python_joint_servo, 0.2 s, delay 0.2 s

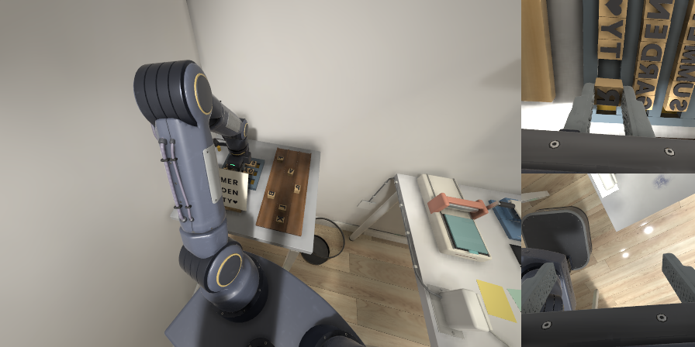R joints 33 -6 16 69 -19 110 -25, 296 -419 1234, 0 0 -100, 0 -100 0, 110. L joints 3 21 -29 109 -11 43 88, 377 398 871, 0 0 -100, 94 34 0, 27. Torso joints 476. Base. Head 36 52. Camera 32 44 1483, 50 36 -79, 59 -81 0
right.servo_j([0.576, -0.109, 0.278, 1.198, -0.324, 1.926, -0.430])
right.gripper.move(0.110)
left.servo_j([0.051, 0.364, -0.513, 1.898, -0.188, 0.758, 1.529])
left.gripper.move(0.027)
torso.move(0.476)
base.move(0.000, 0.000, 0.000)
head.move(0.630, 0.907)

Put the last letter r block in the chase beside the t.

left.servo_j([0.106, 0.410, -0.514, 1.908, -0.157, 0.688, 1.501])
left.gripper.move(0.022)
head.move(0.628, 0.907)
